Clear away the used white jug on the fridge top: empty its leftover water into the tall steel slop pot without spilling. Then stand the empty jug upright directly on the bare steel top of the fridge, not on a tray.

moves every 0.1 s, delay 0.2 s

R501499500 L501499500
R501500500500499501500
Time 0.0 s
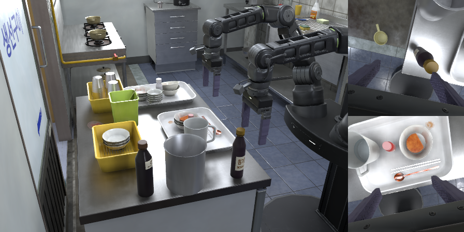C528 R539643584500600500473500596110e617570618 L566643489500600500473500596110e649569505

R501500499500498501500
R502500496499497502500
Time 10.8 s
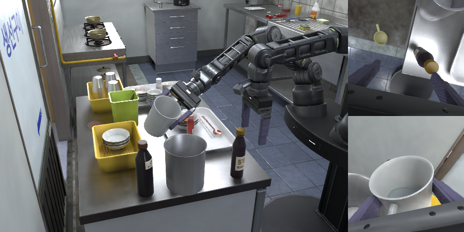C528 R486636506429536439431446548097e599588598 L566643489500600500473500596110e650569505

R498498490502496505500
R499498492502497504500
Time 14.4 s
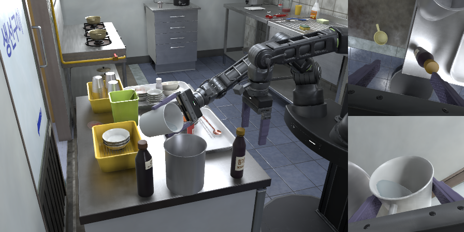C528 R488635496423520439459411523097e611591575 L566643489500600500473500596110e650569505

R502498501502500504500e505505491
R502497501502500503500
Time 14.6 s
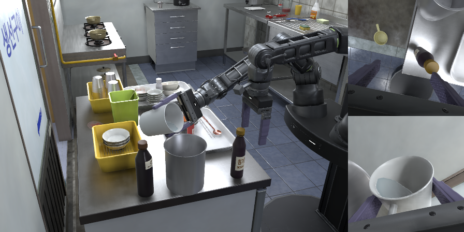C528 R488634496423519439462410521097e612592573 L566643489500600500473500596110e650569505

R502496501501500503500
R502496500501500504500
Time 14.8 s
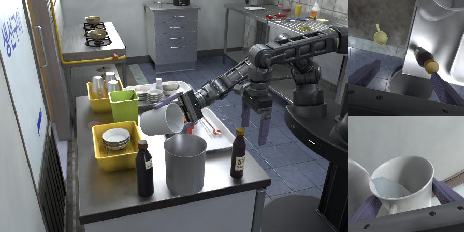C528 R488634496422518440464409519097e613592572 L566644489500600500473500596110e650570505

R502498500502500504500
R502498501502500503500
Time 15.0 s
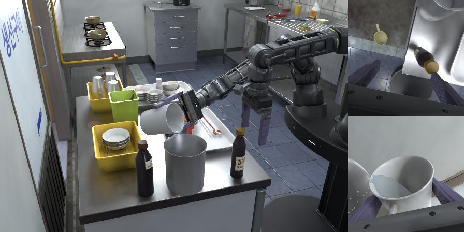C528 R489634496422516440466408519097e614593571 L566643489500600500473500596110e650570505

R502497501501500503500
R502497501501500503500
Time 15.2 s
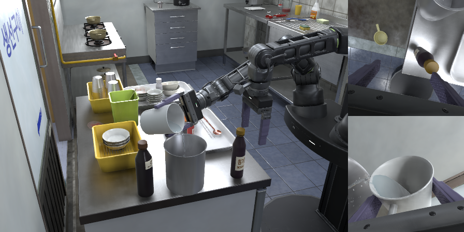C528 R489634496422515440469407517097e615593570 L566643489500600500473500596110e650570505

R502497501502500503500
R502497500502500504500
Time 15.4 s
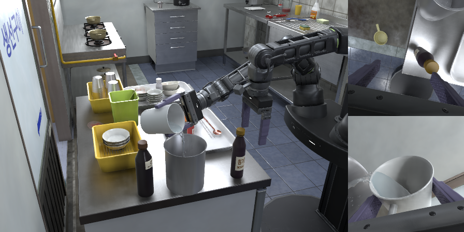C528 R489633496421514440470406516097e616593569 L566643489500600500473500596110e650570505

R502498499501500504500
R502498500501500503500
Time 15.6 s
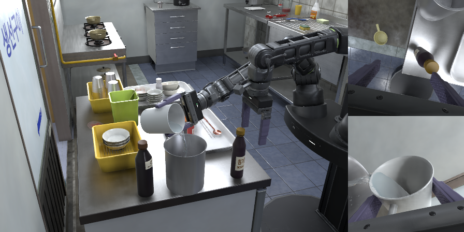C528 R489633495421514440473405515097e616594568 L566643489500600500473500596110e650570505

R502498501502500503500
R502498500502500503500
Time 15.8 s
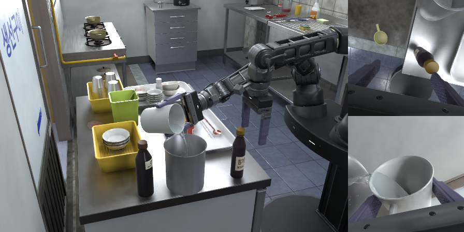C528 R490633495421512440475404514097e617594567 L566643489500600500473500596110e650570505

R502498500501500503500
R502497500501500503500
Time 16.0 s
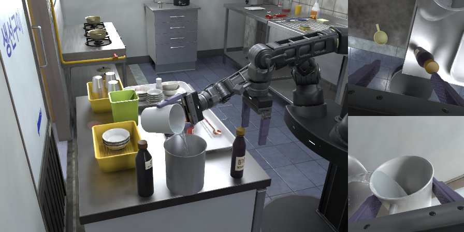C528 R490633495421511440477403512097e618595566 L566643489500600500473500596110e650570505

R502498501502500503500
R502498501502500504500
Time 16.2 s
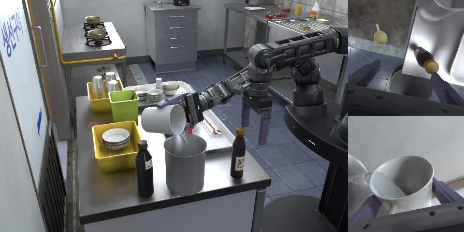C528 R490633495420510440479403512097e618596565 L566643489500600500473500596110e650570505

R503498500501501504500
R503497500501501503500
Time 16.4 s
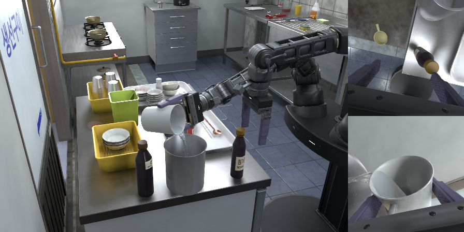C528 R490633495420509440481402510097e619596564 L566643489500600500473500596110e650570505

R503496499502500503500
R502497500502500503500
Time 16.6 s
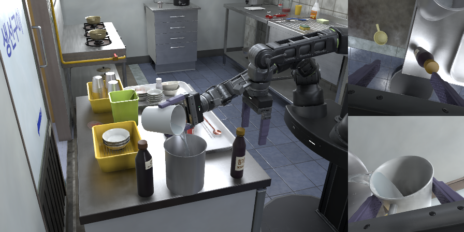C528 R491633494420508441484402509097e620597562 L566643489500600500473500596110e650570505

R502497500502500504500
R503497500502500504500
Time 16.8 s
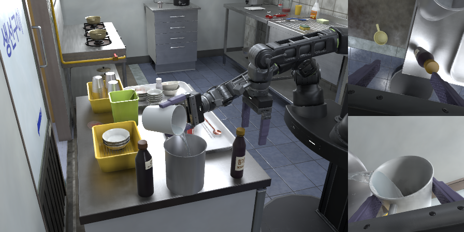C528 R491632494419507441486401508097e621597562 L566643489500600500473500596110e650570505

R503496500501500503500
R503496501501500503500
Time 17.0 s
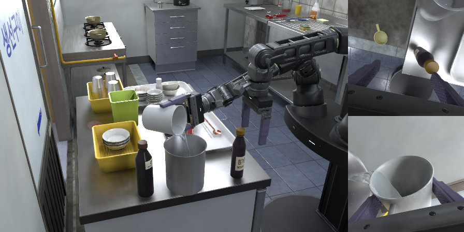C528 R491632494419506441489401506097e621598561 L566643489500600500473500596110e650570505

R502498501502500504500
R502499501502500504500
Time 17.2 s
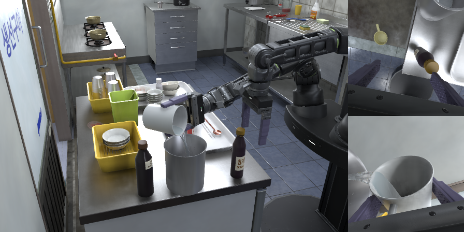C528 R492631493419504441491401505097e622598560 L566643489500600500473500596110e650570505

R503498500502500504500
R503497500502500504500
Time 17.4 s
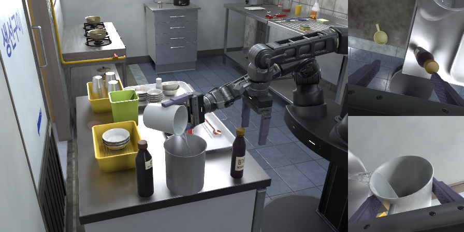C528 R492631493419503441494400503097e623599559 L566643489500600500473500596110e649570505

R503497500502500504500
R503496501502500504500
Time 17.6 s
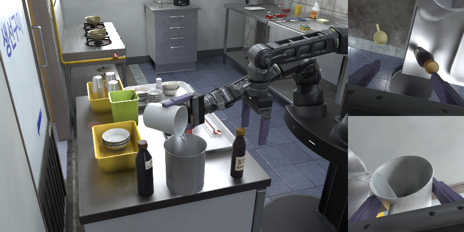C528 R492631493419502441496400502097e623600559 L566643489500600500473500596110e649570505

R503496501502500504500
R504497500502500504500
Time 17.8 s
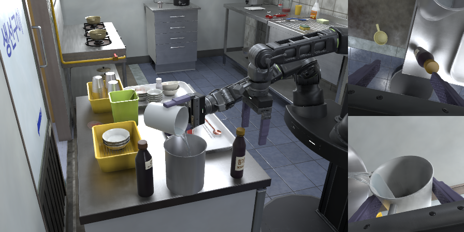C528 R493631493419500441499400500097e624601557 L566643489500600500473500596110e649570505

R504497500502500505500
R503496500503500505500
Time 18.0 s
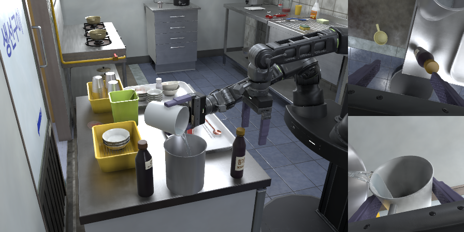C528 R493630493419499441502400498097e625602556 L566643489500600500473500596110e649570505

R503496500503500505500
R504495499503500506500
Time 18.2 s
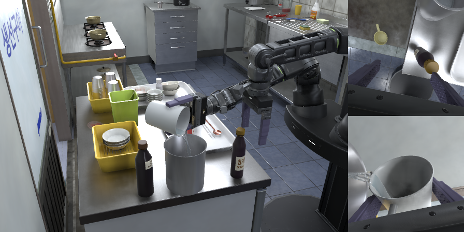C528 R494630493419497441506400497097e626603555 L566643489500600500473500596110e649570505

R504495499503500507500
R504496499503500506500
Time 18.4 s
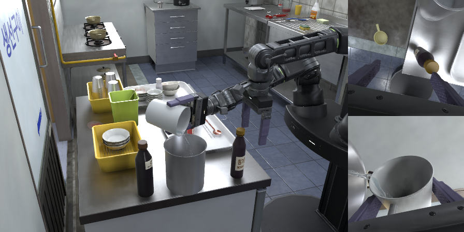C528 R495629492419495441510401494097e627604554 L566643489500600500473500596110e649570505

R504496499503500506500
R504495499503500506500
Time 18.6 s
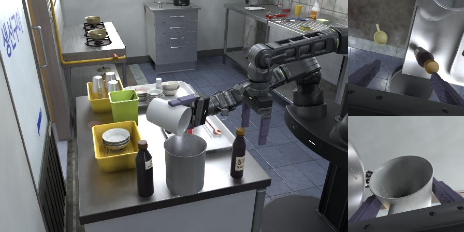C528 R495628492420493441515401491097e628605553 L566643489500600500473500596110e649570505

R504497500503500506500
R504497500503500505500
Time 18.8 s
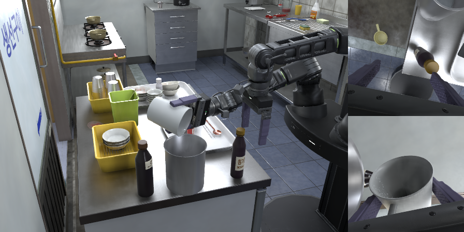C528 R496628491420491441518402490097e628606553 L566643489500600500473500596110e649570505

R504497500502500505500
R503497500502500504500
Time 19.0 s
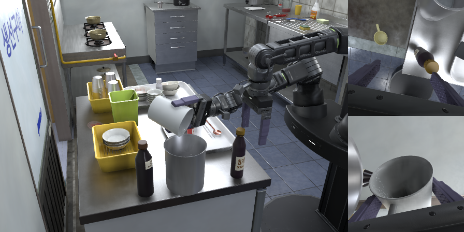C528 R497627491420489440523403487097e629607552 L566643489500600500473500596110e649570505

R502497500501500503500
R503497500501500503500
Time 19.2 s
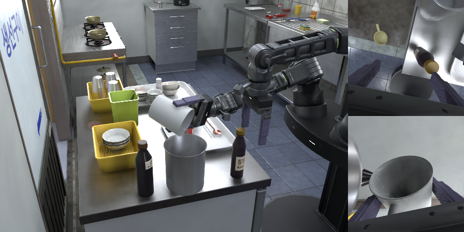C528 R497627491421487440527405485097e630609551 L566643489500600500473500596110e649570505

R503498500501500503500
hold
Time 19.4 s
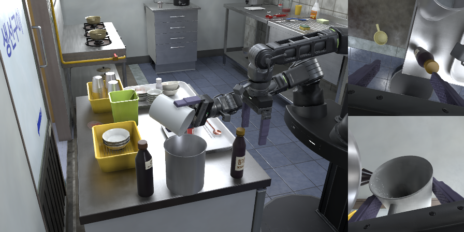C528 R498627490421487440528405484097e630609551 L566643489500600500473500596110e649570505

hold
hold
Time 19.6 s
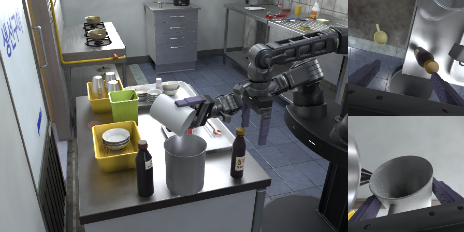C528 R498626490422485440530406484097e630610550 L566643489500600500473500596110e649570505

hold
hold
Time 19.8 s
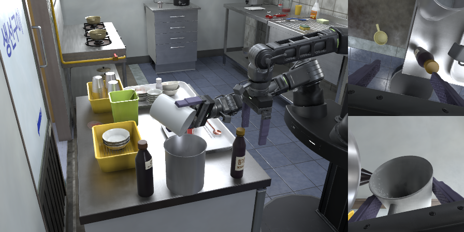C528 R498626490422485440530406484097e630610550 L566643489500600500473500596110e649570505

R500498502
hold
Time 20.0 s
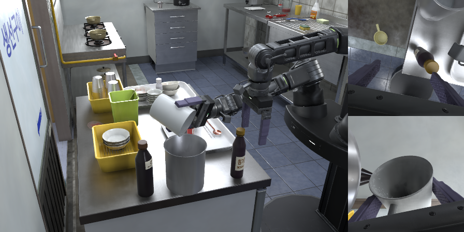C528 R498626490422485440530406484097e630610550 L566643489500600500473500596110e649570505

R501498502
hold
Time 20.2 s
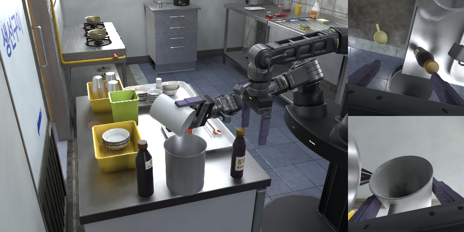C528 R498626490422485440530406484097e630610550 L566643489500600500473500596110e649570505

hold
hold
